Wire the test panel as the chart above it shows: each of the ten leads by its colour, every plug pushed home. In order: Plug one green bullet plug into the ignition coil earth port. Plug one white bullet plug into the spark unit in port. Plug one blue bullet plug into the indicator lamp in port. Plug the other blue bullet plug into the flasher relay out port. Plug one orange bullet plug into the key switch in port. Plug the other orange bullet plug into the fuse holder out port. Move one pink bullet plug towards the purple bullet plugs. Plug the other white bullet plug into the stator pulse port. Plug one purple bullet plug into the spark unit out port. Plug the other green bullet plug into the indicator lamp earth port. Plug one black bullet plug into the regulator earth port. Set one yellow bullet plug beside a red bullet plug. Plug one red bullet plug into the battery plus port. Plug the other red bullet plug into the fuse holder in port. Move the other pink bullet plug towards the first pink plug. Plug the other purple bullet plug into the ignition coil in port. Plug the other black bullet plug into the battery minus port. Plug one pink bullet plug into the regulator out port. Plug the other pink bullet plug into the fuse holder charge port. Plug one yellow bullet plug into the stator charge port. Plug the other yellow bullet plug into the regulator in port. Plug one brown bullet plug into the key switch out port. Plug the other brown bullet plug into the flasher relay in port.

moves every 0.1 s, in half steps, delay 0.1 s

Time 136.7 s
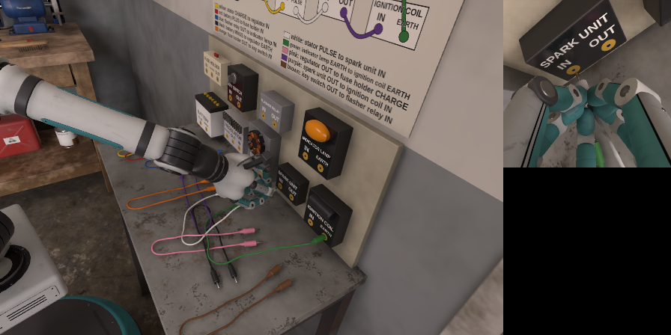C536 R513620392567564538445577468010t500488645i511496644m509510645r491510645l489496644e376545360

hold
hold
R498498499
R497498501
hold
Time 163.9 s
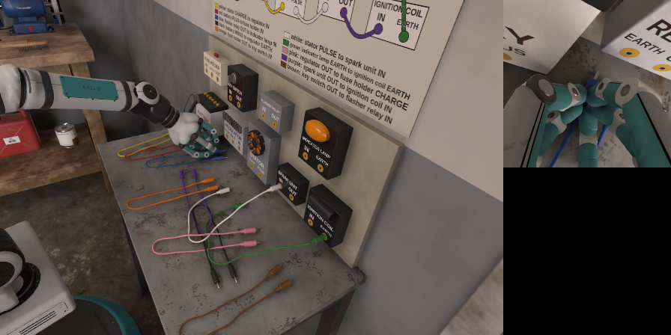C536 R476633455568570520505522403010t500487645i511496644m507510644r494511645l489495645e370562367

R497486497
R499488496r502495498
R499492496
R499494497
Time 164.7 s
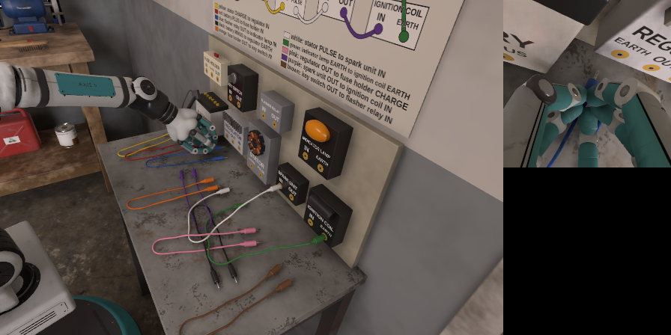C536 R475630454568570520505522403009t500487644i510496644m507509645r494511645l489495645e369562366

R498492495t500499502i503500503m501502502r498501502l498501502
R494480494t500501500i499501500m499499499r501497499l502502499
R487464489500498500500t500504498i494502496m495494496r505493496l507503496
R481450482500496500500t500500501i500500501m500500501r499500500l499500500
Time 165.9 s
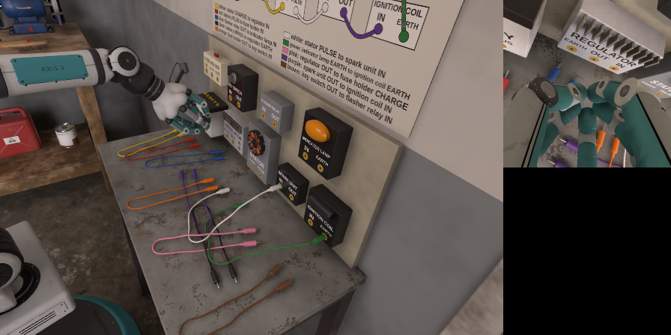C536 R472606443567570525513522403011t500486646i513495646m508511647r492511646l486496647e359561354

R516448461500496500500
R517450464500496500500
R523456459501496498500
R528470453501496498500
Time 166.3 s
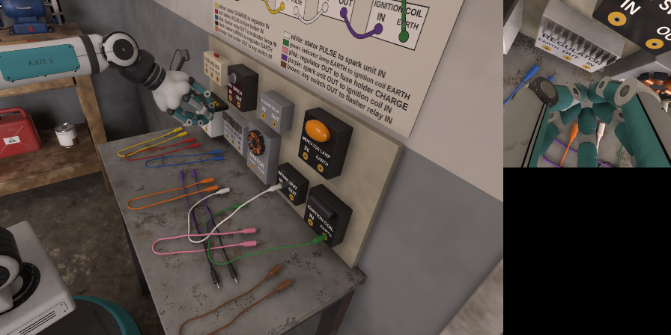C536 R475595435567569528516523404011t500486646i513495646m508511647r492511646l487496647e356562353

R532478448501496498500
R532480446501496498500
R532482446500494500500
R534482446500494500500
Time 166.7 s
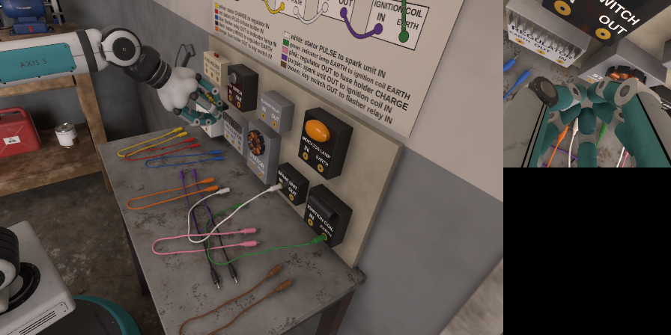C536 R482589424567568530520523405011t500486646i513495646m508511647r492511646l487496647e354562353

R534482446501496498500
R534482446501496498500
R534484446
R534486446500496500500
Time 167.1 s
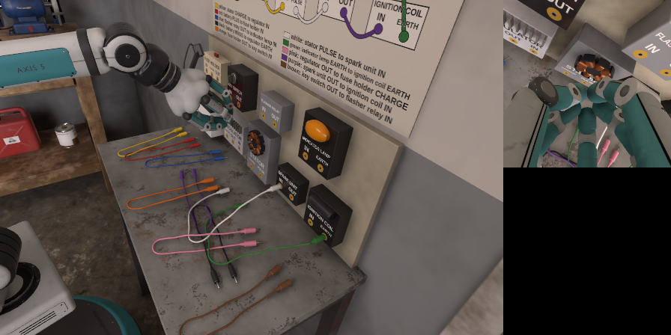C536 R489585413566568534524523406011t500486646i513495646m508511647r492511646l487496647e355562355

R535488449501496498500
R540490453501496498500
R543494462498496499500
R543496475
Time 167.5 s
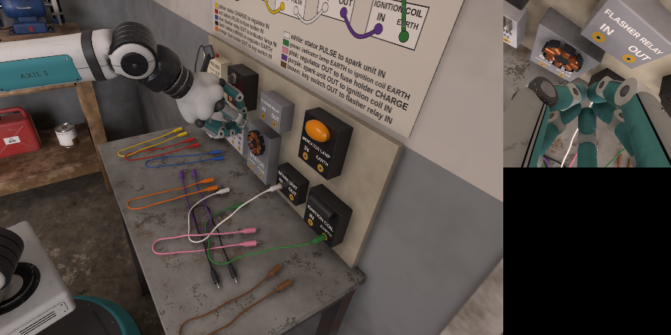C536 R497583402565567536527523407011t500486646i513495646m508511647r492511646l487496647e359561358

R536498489501498498500
R526498503
R515498505
hold
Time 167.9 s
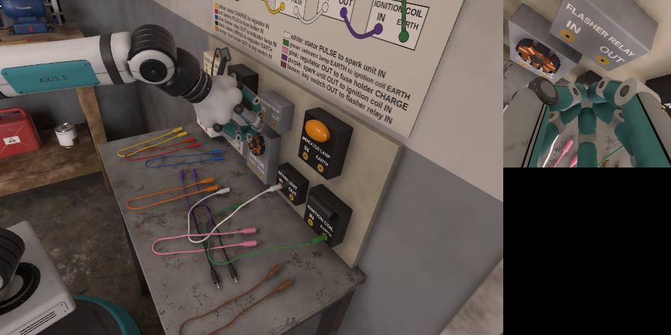C536 R505582399564567537529523407011t500486646i513495646m508511647r492511646l487496647e367561359

hold
hold
hold
R484504503t500498500i502500500m501502499r499502500l498499499
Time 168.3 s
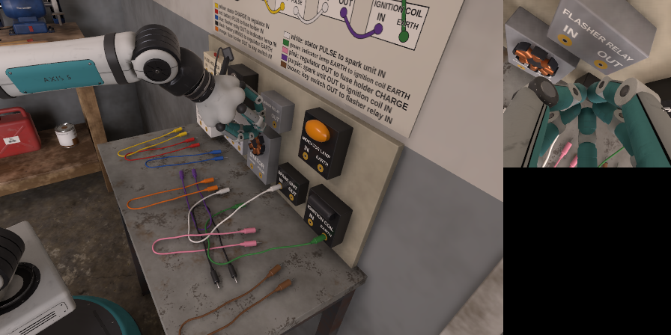C536 R506582400565567537529523407011t500486646i513495646m508511647r492511646l487496647e367561359

R465510509t500495500i505499500m504505499r496505500l495498499
R445514518500502500500t500491500i508498500m506507500r495507500l492497500
R435522528t500490501i510497501m507509501r493509501l490497501
R443532541499506502500t500489501i511496501m507510501r493509501l489497501
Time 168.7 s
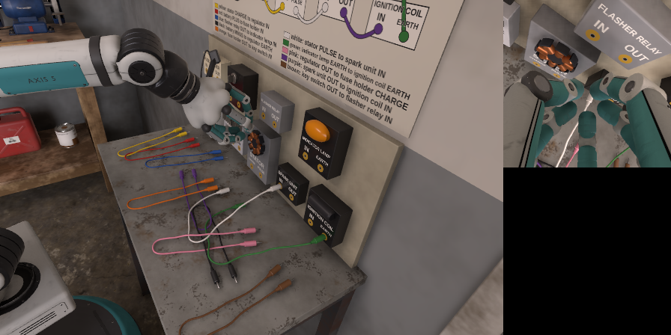C536 R497585403565567536528523407024t500479646i518494646m512516646r489516646l481494646e360561358

R456538552499512504500t500489500i511496500m507510500r493509500l489497500
R472530541i508497500
R489514517
R497502501t500499500
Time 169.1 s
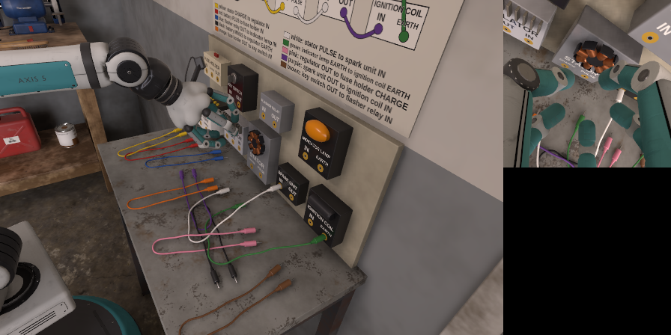C536 R489592412566568532523523405048t500467647i530490646m519526646r481525646l470491646e353562355

hold
hold
R501500498500502500500
hold
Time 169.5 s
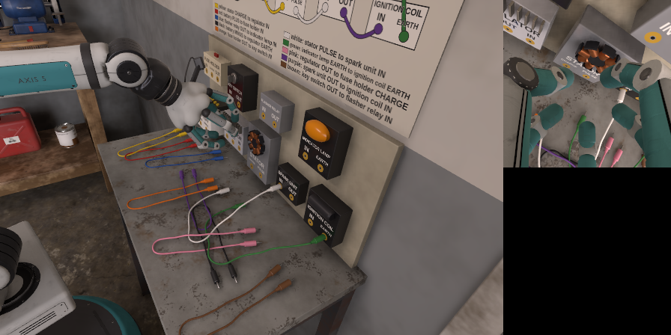C536 R489592412566568532523523405050t500467647i531490647m520527646r481526646l469490646e353562355

R500498500500500500500
R500498500t500502500i498501500m499499500r501499500l501500500
R499502502t500505500i495502500m497496500r503496500l504501500
R499506504t500508500i492503500m495493500r505494500l507502500
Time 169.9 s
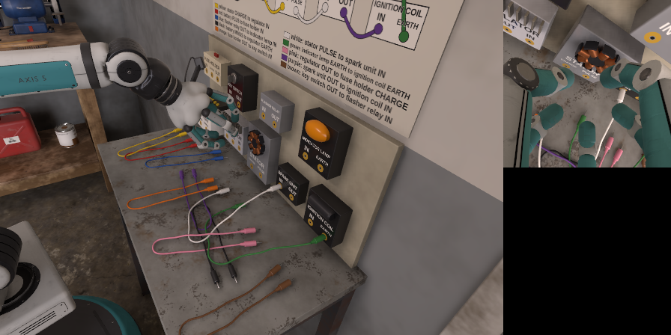C536 R489592412566568532522523405049t500468647i530490647m519527646r481526646l469490646e353562355

R498506506t500505500i495502500m494492500r503496500l509503500
R498504506t500505500i495502500m497496500r503496500l504501500
R498506506t500504500i496501500m497497500r503496500l504501500
R498508506t500503498i495501498m498497498r503496498l503501498
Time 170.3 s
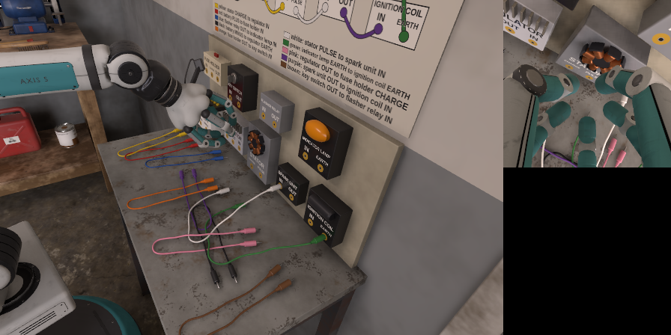C536 R488594414566568532522523405034t500475647i524493647m514520647r485521647l476492646e353562355

R498506506t500501500i498500500m499499500r500499500l501500500
R498506506t500501500i498500500m499499500r501499500l501500500
R497508508t500504499i495502498m497496498r503496498l505501498
R499508508t500500501i500501500m500500501r500500501l500500501
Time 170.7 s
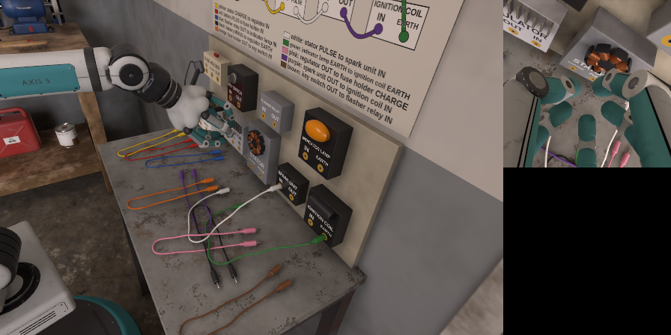C536 R488595415566568532522523405028t500478646i520493646m513518646r487518646l478493646e353562354

R500506506500502500500t500499501i502500501m501501501l500500501
R498506506i503499501
R497506508
R497504508
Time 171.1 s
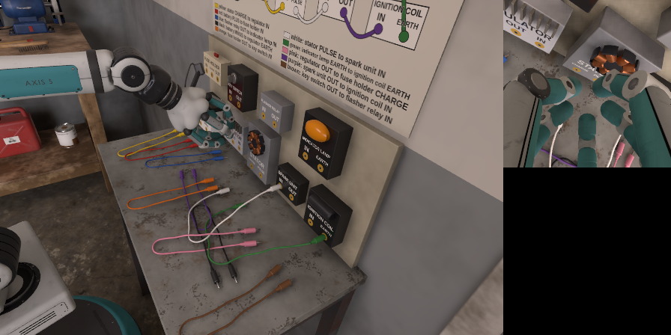C536 R487597417566568531521522405028t500478647i521494646m513518647r487518647l479493647e354562354

R500506506
R500508506
R498508506
R498506506
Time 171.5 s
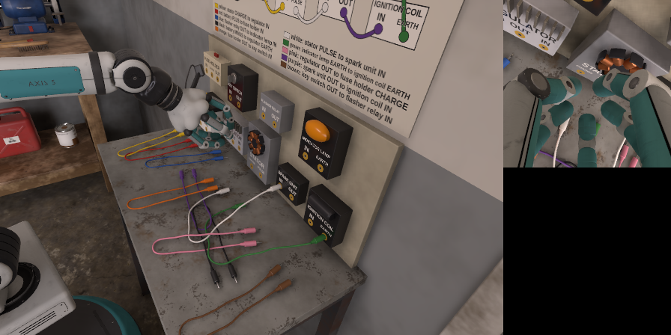C536 R487599419566568531522523405029t500478647i521493646m513518647r487518647l479493647e354562354

R499506508
R499508508
R499506508
R498506506499502502500
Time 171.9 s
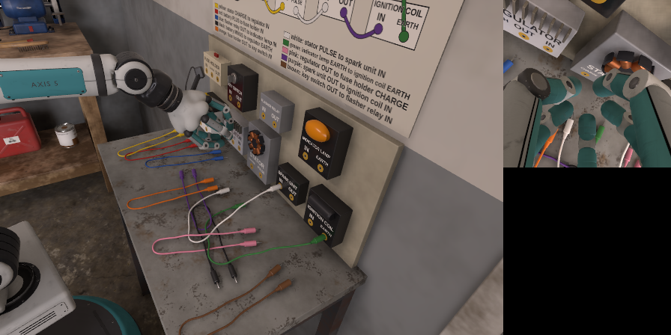C536 R487600421566568531522523405029t500478647i521493646m513518647r487518647l479493647e355562354

R498506506
R500506506
R498506506
R497508508
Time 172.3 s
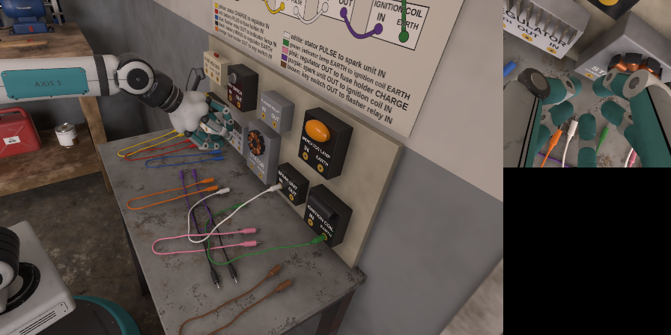C536 R486602422566569530520522405029t500478647i521493646m513518647r487518647l479493647e356562355

R497506508
R499506508
R500506506
R498508506
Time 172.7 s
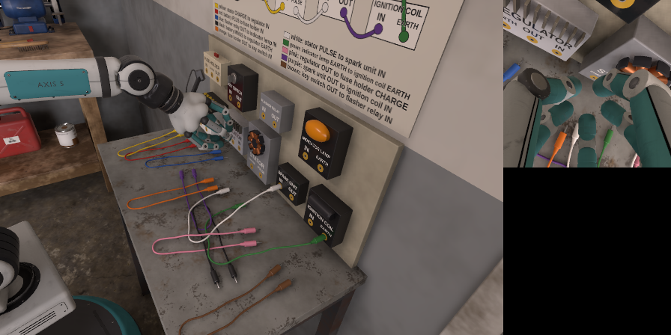C536 R486604424566569530520522405029t500478647i521493646m513518647r487518647l479493647e356561355

R498506506
R500504506
R500506506
R497506508502502501500
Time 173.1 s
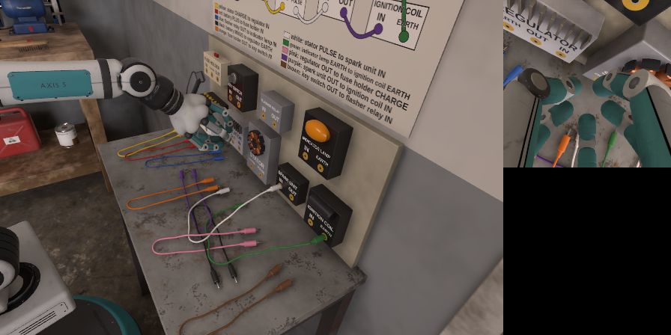C536 R486605426566569530520522405029t500478647i521493646m513518647r487518647l479493647e357561355

R497508508
R498508506
R499506504
R498506506
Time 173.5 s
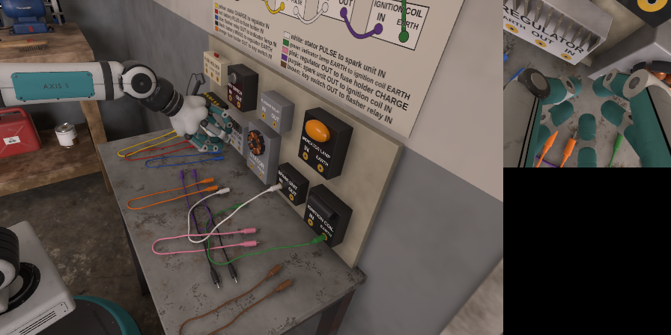C536 R485607428566569530519523405029t500478647i521493646m513518647r487518647l479493647e357561355

R497506508
R497508508
R498508506
R498506506
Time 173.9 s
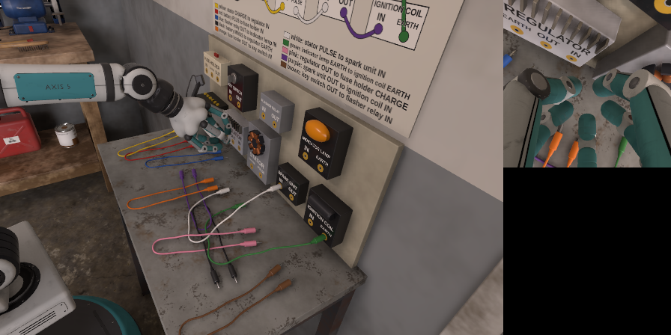C536 R485609429566569530520523405029t500478647i521493646m513518647r487518647l479493647e358561355

R497506508
R497506508500502500500
R499506508
R499506508
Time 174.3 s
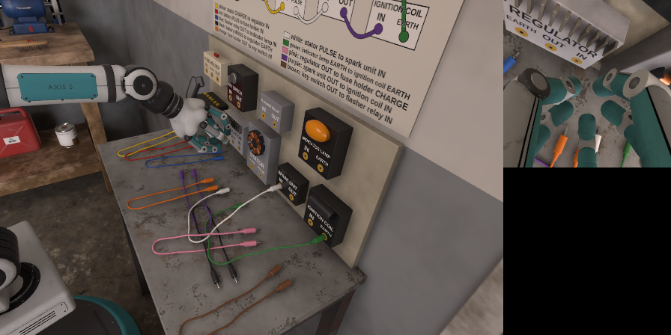C536 R484610431567569529519523404029t500478647i521493646m513518647r487518647l479493647e359561356

R498506506
R499506504
R501506504
R501506504
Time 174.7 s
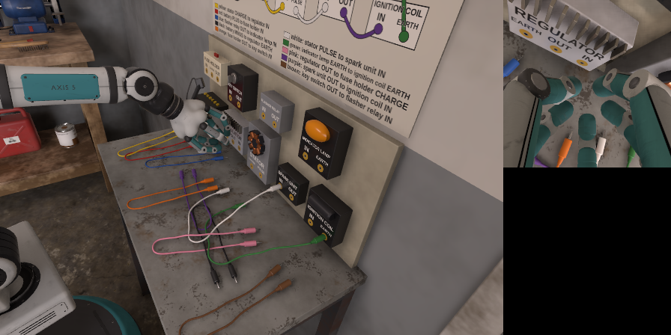C536 R484612433567569529519523404029t500478647i521493646m513518647r487518647l479493647e359561356

R499508502
R500510500
R503510499
R503510499
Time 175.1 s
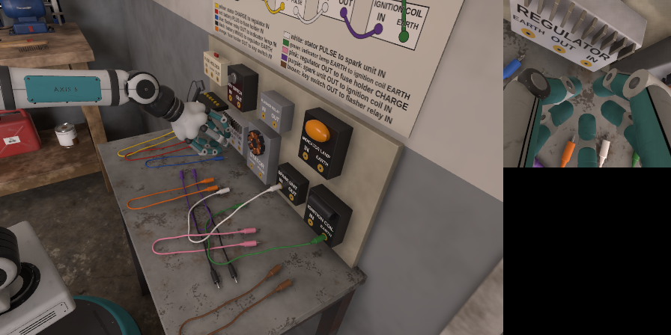C536 R484614434567569530519523404029t500478647i521493646m513518647r487518647l479493647e360561356

R501508498
R501504498
R501504498
R501506498
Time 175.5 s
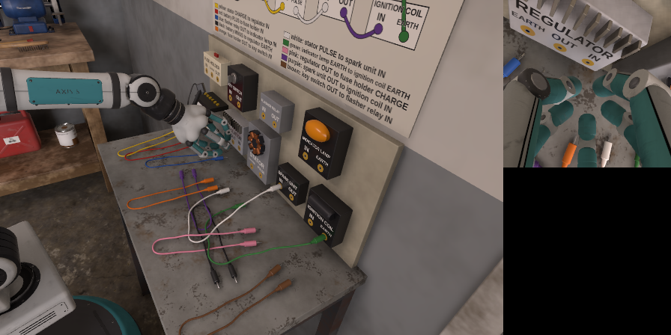C536 R485616434567569530519523404029t500478647i521493646m513518647r487518647l479493647e360561357

R501504498
R501502498
R499502497
R499504497
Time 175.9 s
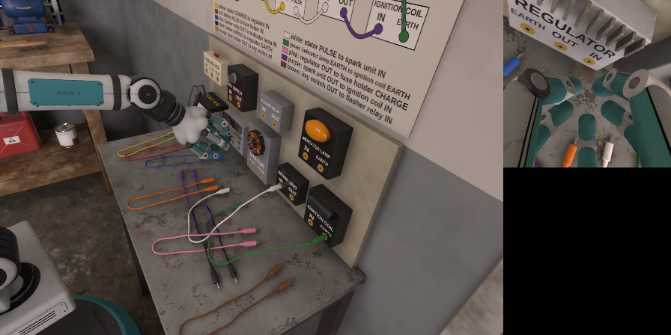C536 R485617434567569529519523404029t500478647i521493646m513518647r487518647l479493647e361561357

hold
R501502498
R501502498
hold
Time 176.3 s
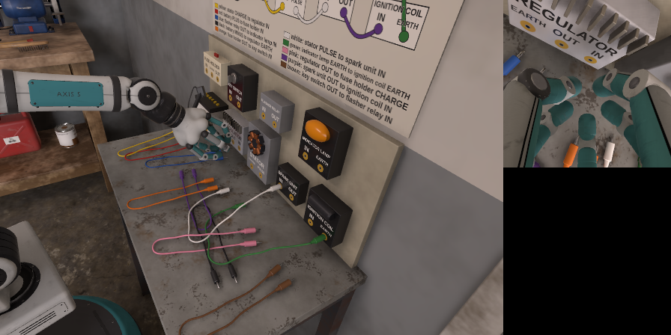C536 R485618434567569529519523404029t500478647i521493646m513518647r487518647l479493647e361561357

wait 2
R502498501 B499500500
R506498502 B496501500
R511498506 B494502500
R514498507 B492502500
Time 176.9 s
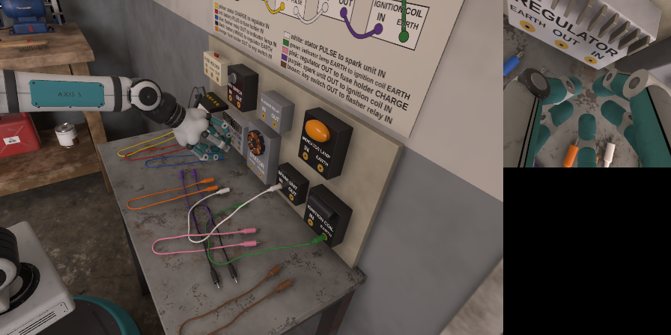C536 R485618434566569529519523404029t500478647i521493646m513518647r487518647l479493647e361561357

R518500509 B490502500
R520498509 B488503500
R521496512 B486504500
R523498513 B485504500
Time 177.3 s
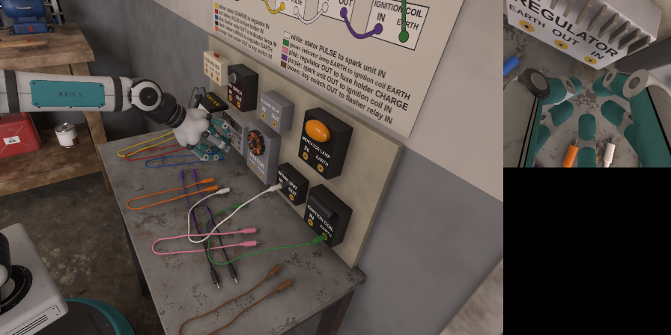C536 R485618434566569529519523404029t500478647i521493646m513518647r487518647l479493647e361561357

R525498513 B486504500
R525500513 B486503500
R523500513 B486503500
R522498510 B487503500
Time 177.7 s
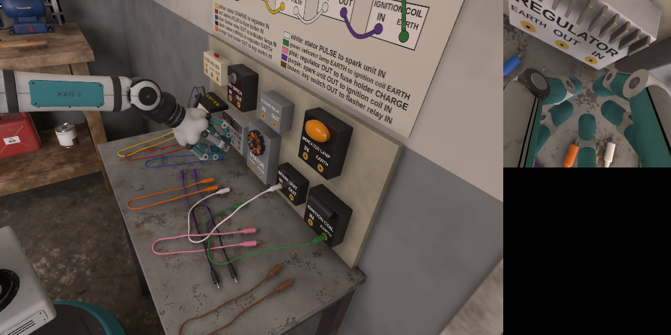C536 R485618434566569529519523404029t500478647i521493646m513518647r487518647l479493647e360562358

R518498509 B489503500
R516498508 B491503500
R512498507 B493502500
R507498505 B495501500
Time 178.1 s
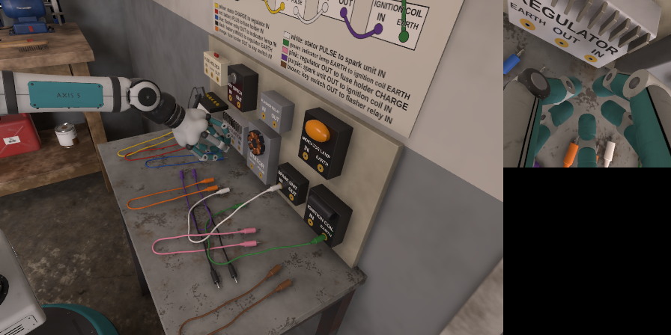C536 R484618433566569529519523404029t500478647i521493646m513518647r487518647l479493647e360562358

R504500501 B497500500
hold
hold
R498498499
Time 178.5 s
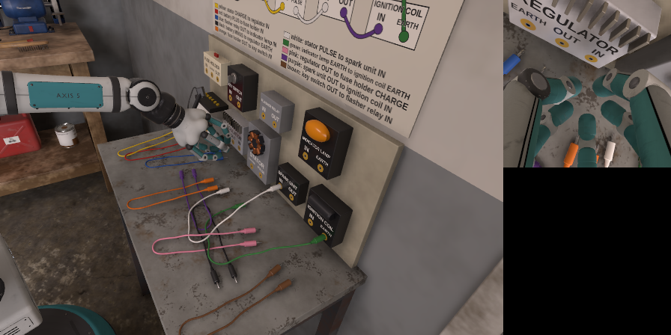C536 R484618433567569529519523404029t500478647i521493646m513518647r487518647l479493647e360562358

R492500510500502500500t500496500i503499500m502503500r498503500l496499500
R484504522500504500500t500493500i507498500m504506500r496505500l493498500
R477510534499508502500t500492500i508497500m505507500r495506500l492498500
R470514542499510502500l494498500
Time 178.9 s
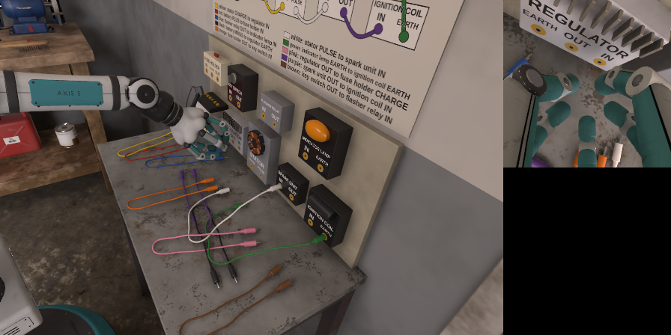C536 R482619437567569528516523404037t500473647i525492646m515521647r485521647l475492646e360563358

R468514548499510502500
R469512546499510502500
R472512543499510502500
R473512539499508502500
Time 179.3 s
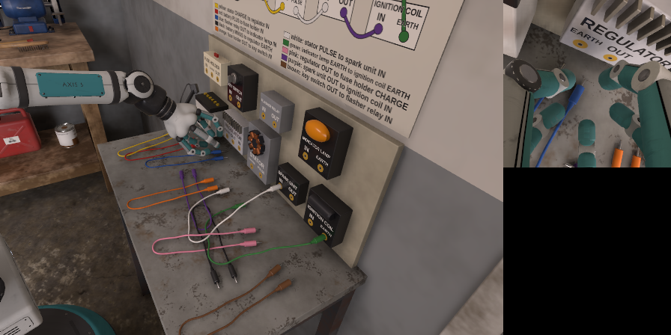C536 R476622447568570522508522403046t500469647i529490646m518525647r482525647l471490646e361563362

R480508531500506500500
R487502519500504500500
R494500506
hold
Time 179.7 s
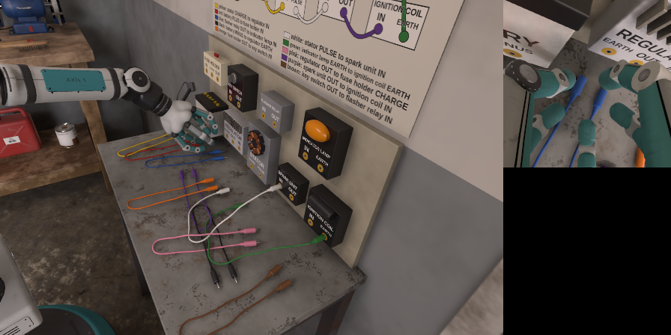C536 R472624453568571518504522402046t500469647i530490646m518525647r482525647l470490646e362564366

hold
R501500498t500504500i497501500m498497500r503497500l503501500
R504504499t500506500i496501500m497495500r504495500l504502500
R506508500t500506500l504502500
R506508502t500506499i496501500m497495499r503495499l505501500
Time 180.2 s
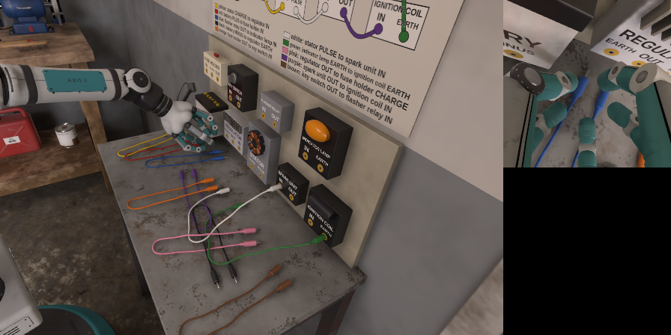C536 R472625454568571519504522402038t500474647i527491646m516522647r484522647l473491647e363564367

R506506500i496502500m497496499l505501500
R508506501t500502500i496502500m498497500
R508508501t500501500i498501499m498498499r502498499l502501499
R508508501t500505498i494502497m496495497r505494497l506502497
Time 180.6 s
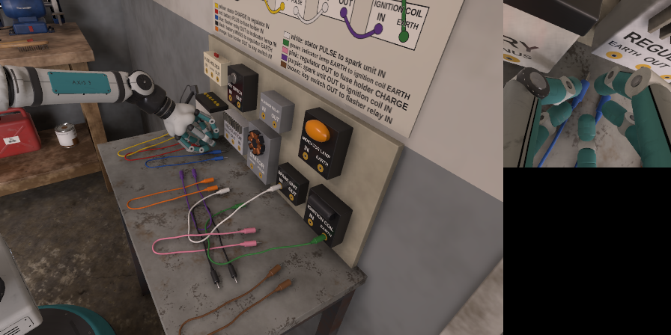C536 R474627454568571519504522402029t500478646i523493646m514518646r486518646l478493647e364565368

R506506500t500499500i500499500m500501500r500501500l500501500
R506506500t500499501i500500501m501501501r499502501l500500501
R505506498
R505508498r499501501
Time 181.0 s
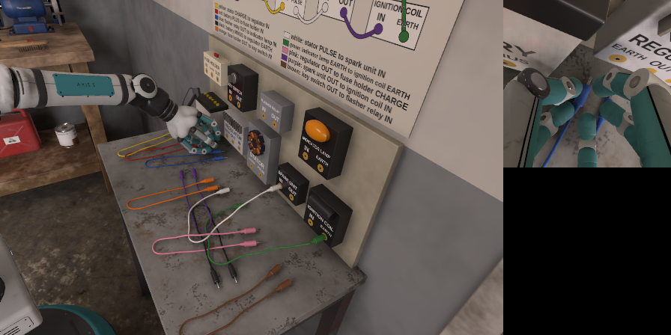C536 R475629455568571519504522402027t500478647i521493646m513517646r488517646l479494646e365565369

R503510499
R501510498
R501508498
R501506498
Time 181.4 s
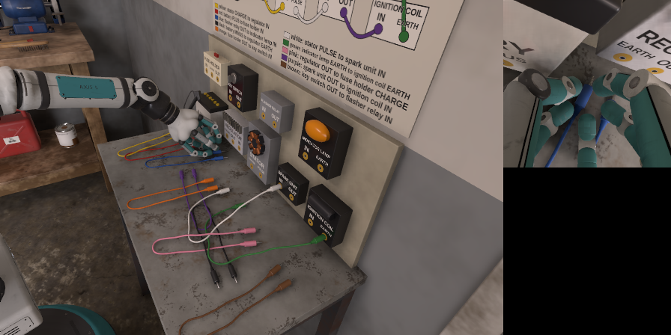C536 R476631455568571519504522402028t500478647i521493646m513518646r487518647l479493647e366566370

R499506497
R499504497
R501502498
R501502498
